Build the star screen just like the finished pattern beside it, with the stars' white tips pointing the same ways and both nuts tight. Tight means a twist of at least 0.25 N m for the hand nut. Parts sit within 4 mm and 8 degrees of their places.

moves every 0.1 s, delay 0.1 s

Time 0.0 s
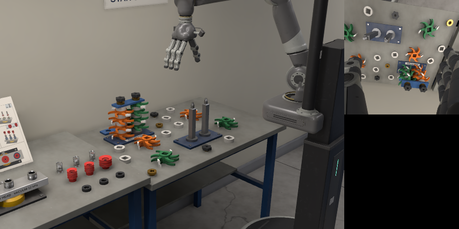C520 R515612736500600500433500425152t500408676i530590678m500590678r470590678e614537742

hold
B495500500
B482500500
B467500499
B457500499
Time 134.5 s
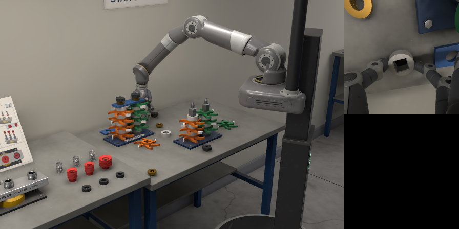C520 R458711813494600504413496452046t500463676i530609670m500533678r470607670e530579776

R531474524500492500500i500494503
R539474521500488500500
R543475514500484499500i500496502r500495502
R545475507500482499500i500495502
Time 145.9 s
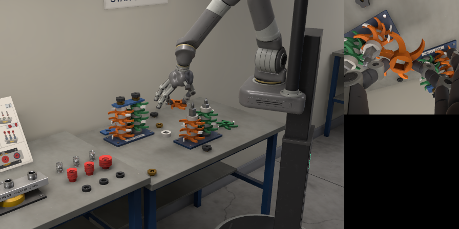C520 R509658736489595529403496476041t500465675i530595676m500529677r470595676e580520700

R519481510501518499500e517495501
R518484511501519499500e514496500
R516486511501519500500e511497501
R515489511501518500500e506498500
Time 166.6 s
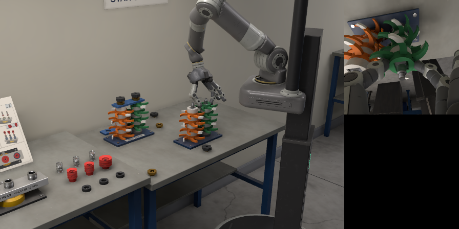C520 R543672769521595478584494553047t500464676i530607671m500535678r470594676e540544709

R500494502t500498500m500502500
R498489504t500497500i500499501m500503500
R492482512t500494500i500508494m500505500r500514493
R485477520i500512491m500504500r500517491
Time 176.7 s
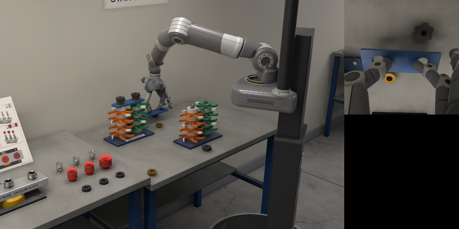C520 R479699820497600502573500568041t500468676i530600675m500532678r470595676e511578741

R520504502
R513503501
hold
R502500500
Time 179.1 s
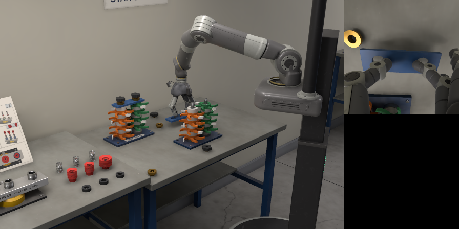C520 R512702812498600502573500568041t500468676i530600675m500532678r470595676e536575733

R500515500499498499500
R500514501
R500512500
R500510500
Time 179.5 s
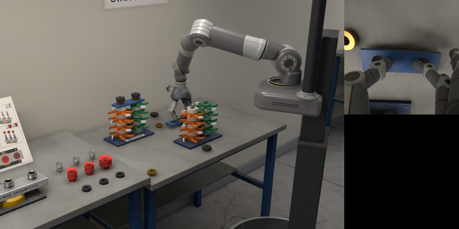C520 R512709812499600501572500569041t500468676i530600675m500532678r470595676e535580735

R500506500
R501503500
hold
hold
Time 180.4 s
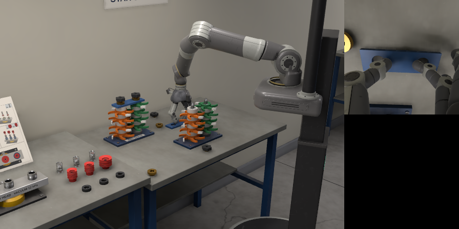C520 R512712812499600502572500569041t500468676i530606671m500532678r470602673e534582736

R500494500t500491500i500514488m500508500r500516489
R500492500t500494500i500505495r500510491
R500489500t500497500m500502500r500505496
R500485499i500503497r500505496
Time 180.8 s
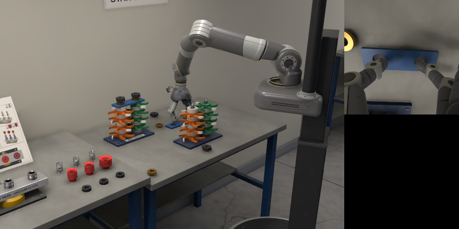C520 R512709812499600502572500569056t500460676i530618663m500539678r470620661e534580735

R499483499499496499500i500503497r500505496
R499484499499491499500t500504500i500508493m500496500
R499487500499487499500t500505500m500495500
R500492499499483499500m500495500
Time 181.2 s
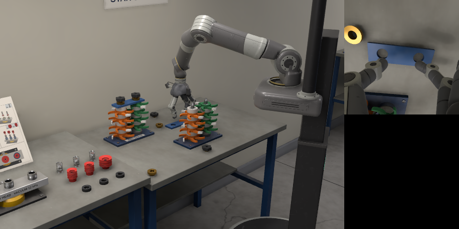C520 R512702812499600501566500575053t500461676i530618663m500537678r470624657e536575735

R500497500499480500500t500505500m500495500
R500499501500477500500t500502500i500503497r500499501e503494507
R500500500500468500500t500507499i500500499m500489498r500496503
R499500500500460500500t500502500i500503497m500497500r500499500
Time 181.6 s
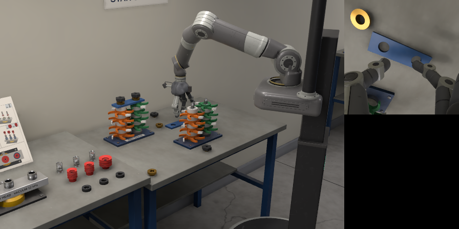C520 R512701812500600500536500593043t500465676i530621660m500531678r470625657e538571738

R500500500500458500500t500507499i500501499m500490498r500497503
R500499500500458500500t500499500i500505496m500505501r500503498
R500499500500457500500i500505496
R500499500500458500500e508491513
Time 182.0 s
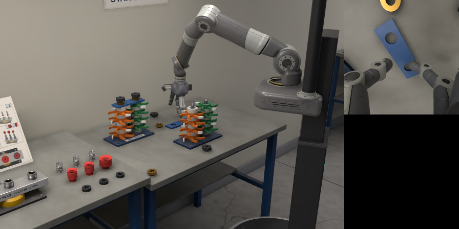C520 R512701812500600500472500596034t500469675i530620661m500526677r470624658e541565744

R500500500500466500500i500504497
R500501499500475500500m500501500
R500500500500486500500
hold
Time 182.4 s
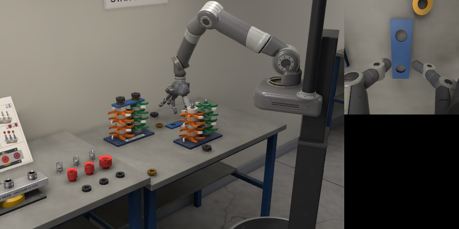C520 R511701811499600500431500573041t500467675i530624658m500531678r470624658e545562749

hold
hold
R499509499
R498518500
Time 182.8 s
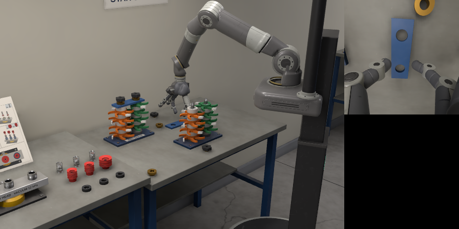C520 R511701812499600500431500572041t500467675i530624658m500531678r470624658e545562750

R499522500
R500520500
R500515500
R499510500t500503500m500496500
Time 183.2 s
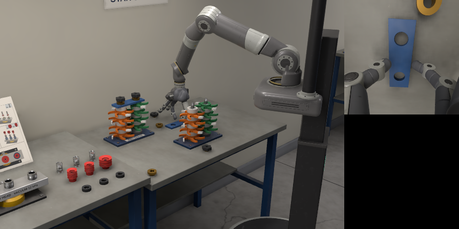C520 R511710812500600500431500572041t500467675i530624658m500531678r470624658e543568752

R500505500t500504500m500495500
R501502500
Rt500504500m500495500
Rm500495500
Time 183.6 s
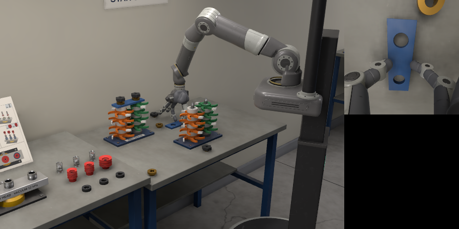C520 R511712812500600500431500572033t500470675i530624658m500527678r470624658e542569753

Rt500504500
Rm500495500
R500501499t500503501m500495500
Rt500499500m500499499
Rt500505499i500499500m500491497r500499501
Rt500511496i500496504m500482493r500495504
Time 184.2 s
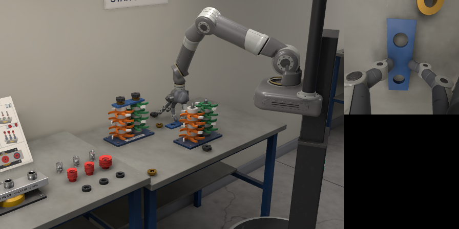C520 R511712812499600500431499572027t500473676i530624658m500524679r470624658e542569753

Rt500515495i500492506m500476491r500491507
Ri500492506r500491507
R500499500i500492506r500492506
R501495500i500492505r500492505
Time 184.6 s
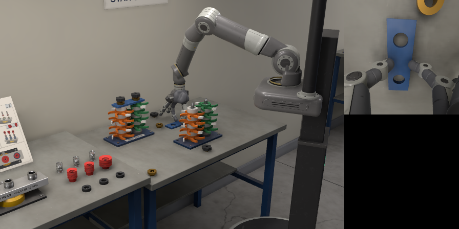C520 R511712812499600500431500572027t500473676i530615665m500524678r470616664e542569753

R502488500i500492505r500492505
R505474501i500492505m500476490r500492505
R508462501i500492505r500492505
R516456498i500492504r500492505
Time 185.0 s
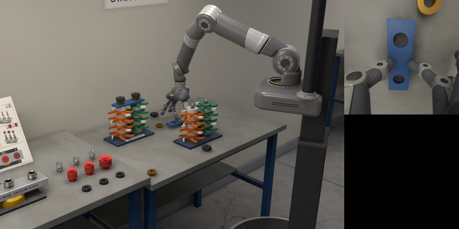C520 R512706812499600500431500572027t500473676i530606671m500523678r470607670e544565752

R523454495i500495502r500493504e518464485
R526455488e521463481
R526457481i500496502
R524459476
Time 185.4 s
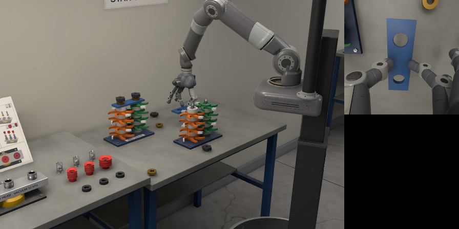C520 R521687809499600500431499572027t500473676i530599674m500523678r470599675e553548746

R522460473
R519461470
R516461467
R514461465
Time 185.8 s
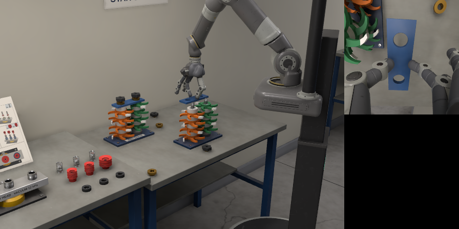C520 R530669798498600501431499572027t500473676i530595676m500523678r470598675e566532735

R512462464
R509464462
R507468459
R504476455e537484484
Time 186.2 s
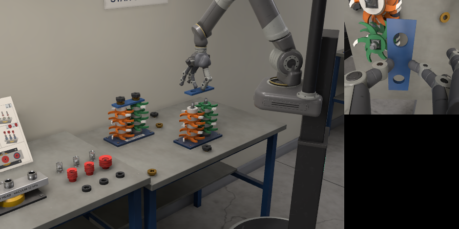C520 R536653782498600501431498572027t500473676i530595676m500523678r470598675e585519724

R500488454e527490487
R495507463
R492521476
R492523488
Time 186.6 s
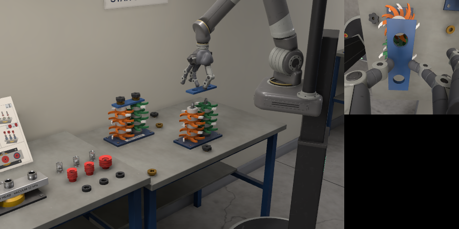C520 R536648763499600501431499572027t500473676i530595676m500523678r470598675e597515718

R495516495
R499507499
hold
hold
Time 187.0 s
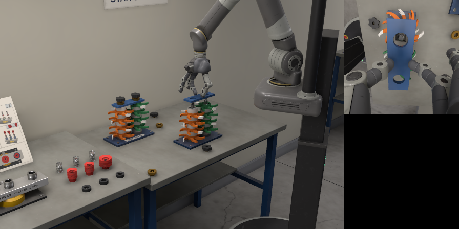C520 R534656760500600500431500572027t500473676i530595676m500523678r470598675e589518716

hold
hold
R500506499
R500513499
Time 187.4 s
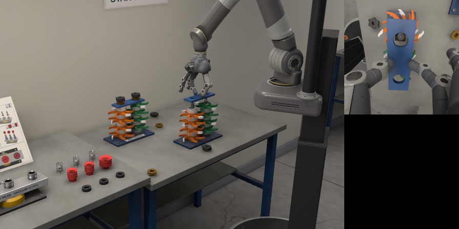C520 R534656760499600500431500572027t500473676i530595676m500523678r470598675e590518716

R500515500
R500514501
R501511500
R501507500
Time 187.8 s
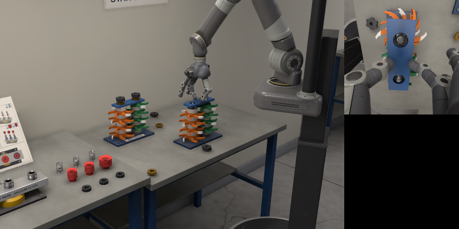C520 R534663760500600500431500572027t500473676i530595676m500523678r470598675e584520716

R500503500
hold
hold
hold
R500501500t500513496i500499500m500479492r500498500
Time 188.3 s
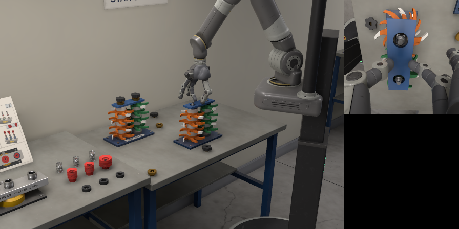C520 R534664760500600500431500572027t500473676i530595676m500523678r470598675e583521716

R500502500t500512496m500481493
R500503500t500511496m500482493r500498501
R500504500t500510497i500501500m500483494
R501504500t500506498i500509496m500489496r500506497
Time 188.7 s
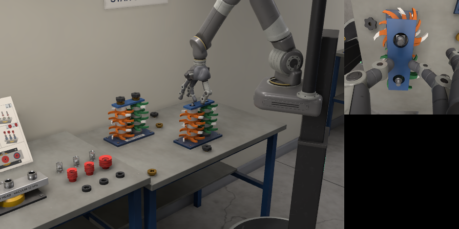C520 R534666760499600500431500572027t500473676i530594677m500523678r470596676e582521716

R501502500500500501500t500499499i500519489m500499498r500517490
Rt500495500i500522486m500507500r500522486
R500501500t500494500i500516489m500508500r500516490
R500499500t500493501i500513490m500508501r500514489
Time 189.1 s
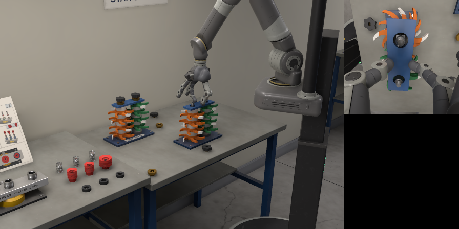C520 R534666760499600500431499572031t500472675i530613666m500526677r470613666e581521717

R500498500t500493501i500509493r500509492
R500498500m500501500r500507494
Rt500499500i500504497
Rt500501500
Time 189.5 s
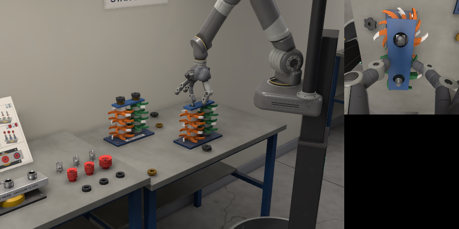C520 R534666760499600500431499572043t500465676i530624658m500531678r470624657e582521717

hold
R500499500
R500495500
R499489501500501500500
R494480505500503500500
R487476511500505499500
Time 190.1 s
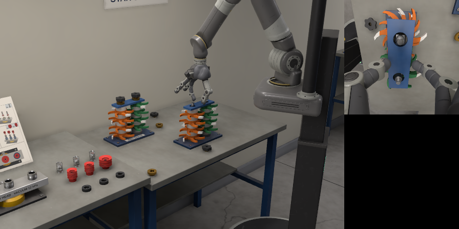C520 R534663760499600500431499573041t500466676i530625657m500531678r470625656e584520716

R476484519500509499500
R465497527500514500500t500504500m500496500
R461509530500516500500t500505500m500495500e455527500
R462516530500516500500t500505500
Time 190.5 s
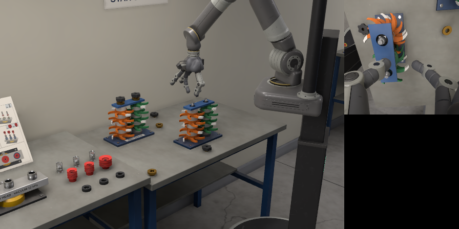C520 R524656768499600500442499581040t500467676i530625657m500531678r470625657e579523717

R465521528500516500500t500501500m500499500
R466525528500516501500t500504499i500498502m500495499r500498502
R466528527501516501500t500502500i500499500m500498500r500500501
R467529525501516501500t500503499i500499501m500496499r500499501
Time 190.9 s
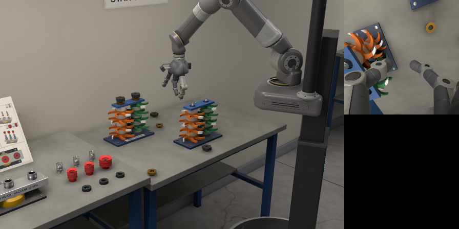C520 R510664779500600500461500592033t500471676i530625657m500527678r470625657e559538720

R469530524500516501500t500501500i500501499m500500501r500500499
R470533524500516502500t500502499i500500501m500496499r500499501
R472536523501516502500t500499501i500501500m500501501r500502498
R474537520501516501500t500500501r500505496
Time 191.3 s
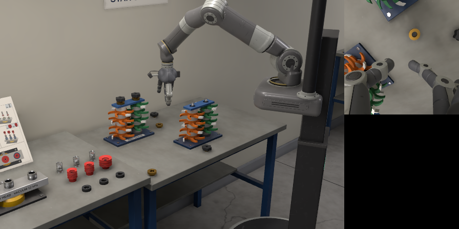C520 R494679791501600500488500599027t500473675i530625657m500524678r470621660e544556726

R480535516500515501500r500503497
R486532512500513502500m500501500e487533509
R492524507501509502500
R496516503501506501500
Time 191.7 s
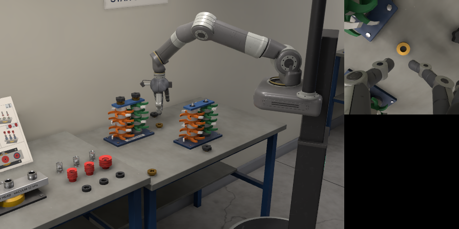C520 R485694799501600499510501600028t500473676i530624657m500524678r470624657e536574732

R499508501
hold
hold
hold
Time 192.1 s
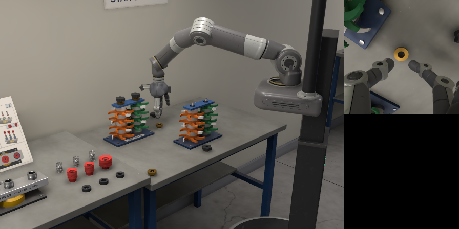C520 R484699800500600500515500599028t500473676i530625657m500524678r470625657e535578733

hold
hold
R500509500
R500518501
